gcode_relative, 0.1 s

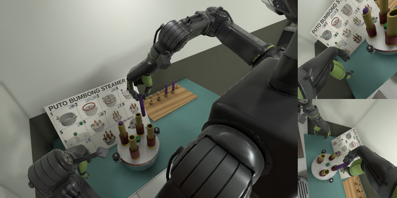R 357 114 1153, 0 0 -100, 76 65 0, 7, tips 15 35 124, 24 57 125, 6 57 125, -10 42 58, -22 41 52. L 369 369 972, 0 0 -100, -93 36 0, 41, tips 15 -19 124, 23 -75 125, 6 -75 125, -10 -40 66, -22 -39 60. Base. Camera 11 356 1470, 61 -49 -62, -66 -75 -6

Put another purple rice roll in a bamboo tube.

T1 G91 G1 X-5.8 Y12.4 Z-0.4 A-0.1 B0.0 C0.3 S0.0
T2 G91 G1 X0.0 Y0.0 Z0.0 A0.0 B0.0 C0.0 S40.8
